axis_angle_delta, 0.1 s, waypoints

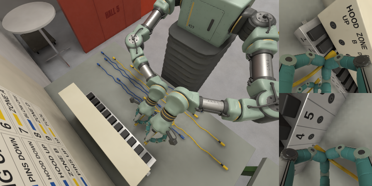R 636 67 80, 64 0 -77, -77 0 -64, 3, tips 0 -6 129, 10 3 132, -10 4 133. L 680 191 212, 64 0 -77, 77 0 64, 3, tips 0 6 129, 11 -4 133, -10 -4 133. Base. Camera 768 251 839, -31 -36 -88, -71 70 -3

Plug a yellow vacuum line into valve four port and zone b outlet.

right position: 2.3 0.2 -1.8; rotation: 0.47 -0.74 -0.49 0.3; gripper: 0.0; thumb: 0.0 0.1 0.0; index: -1.0 -0.3 -0.7; middle: 0.9 -0.3 -0.7
left position: 2.7 -0.5 -1.5; rotation: 0.29 -0.95 0.07 0.5; gripper: 0.0; thumb: 0.0 -0.1 0.0; index: -0.9 0.3 -0.7; middle: 1.0 0.4 -0.7
base: 0.0 0.0 0.0
